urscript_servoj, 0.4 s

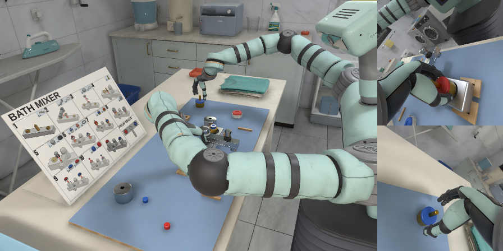R joints 118 66 -110 78 -124 72 -119, 697 -342 69, 0 0 -100, 80 -60 0, 61, tips 12 2 105, 20 76 106, 6 76 105. L joints 99 50 -70 76 160 -103 -48, 548 91 75, 0 -1 -100, 59 81 -1, 34, tips 14 -17 104, 21 -63 105, 5 -64 106. Torso joints 131. Base. Camera 265 759 587, 36 -79 -50, -92 -40 -3
servoj([2.0609, 1.1452, -1.9278, 1.3575, -2.1574, 1.2589, -2.0776]) # right
rq_move(62) # right
set_thumb([0.012, 0.002, 0.105]) # right
set_index([0.020, 0.076, 0.106]) # right
set_middle([0.006, 0.076, 0.105]) # right
servoj([1.7276, 0.8756, -1.2140, 1.3252, 2.7984, -1.7960, -0.8301]) # left
rq_move(146) # left
set_thumb([0.014, -0.017, 0.104]) # left
set_index([0.021, -0.063, 0.105]) # left
set_middle([0.005, -0.064, 0.106]) # left
set_torso([0.131])
set_base([0.000, 0.000, 0.0000])

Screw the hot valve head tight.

servoj([2.0616, 1.1459, -1.9279, 1.3584, -2.1576, 1.2593, -2.0775]) # right
rq_move(61) # right
set_thumb([0.012, 0.003, 0.105]) # right
servoj([1.7310, 0.8735, -1.2174, 1.3260, 2.7986, -1.7991, -0.8222]) # left
rq_move(125) # left
set_thumb([0.015, -0.013, 0.104]) # left
set_index([0.021, -0.066, 0.105]) # left
set_middle([0.005, -0.067, 0.106]) # left
set_base([0.000, 0.000, -0.0002])
